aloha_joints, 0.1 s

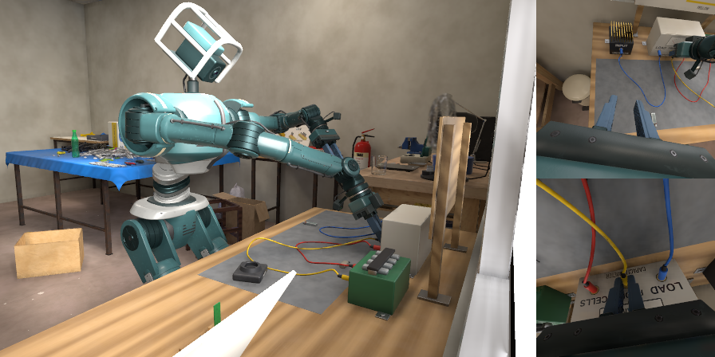R joints 86 -10 -113 42 -109 56 67, 659 55 48, 56 -2 -83, 2 100 -1, 9. L joints 109 94 -98 134 -102 62 29, 414 326 217, 62 -17 -77, -27 -96 0, 30. Torso joints 360. Base. Camera 904 -958 375, -51 84 -17, 85 52 2
[1.895, 1.645, -1.718, 2.346, -1.778, 1.086, 0.498, 0.27, 1.500, -0.183, -1.964, 0.741, -1.907, 0.970, 1.176, 0.08, 0.360, 0.000, 0.000, 0.000]

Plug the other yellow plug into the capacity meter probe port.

[1.894, 1.642, -1.719, 2.342, -1.778, 1.085, 0.497, 0.27, 1.488, -0.199, -1.956, 0.688, -1.896, 0.962, 1.136, 0.00, 0.360, 0.000, 0.000, 0.000]
